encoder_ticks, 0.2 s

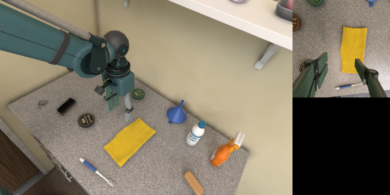R joints 10 7 129 -5 90 -7, 611 -135 1074, -1 -9 -100, -6 -99 9, 80. Torso joints 187. Camera 281 -441 1672, 58 34 -74, 61 -78 12
2165,2126,3520,1987,3067,1972,80,187

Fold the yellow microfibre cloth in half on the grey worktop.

done
